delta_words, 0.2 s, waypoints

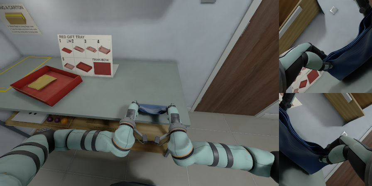R 131 441 296, 6 70 72, 6 -72 69, 1, tips 13 30 106, 20 42 106, 2 44 106. L -24 443 318, 13 70 71, -13 72 -68, 0, tips 14 -30 106, 20 -43 106, 5 -44 107. Base. Head 8 36. Camera 1312, -2 73 68, 100 3 0

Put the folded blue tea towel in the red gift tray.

R right 2 up 17 away 14 tipnear 8 tipleft 1 close 1t502525490i496486493m502492495 L right 2 up 18 away 14 tipnear 8 tipleft 2 close 1t501476491i496514494m499510495 B500500500
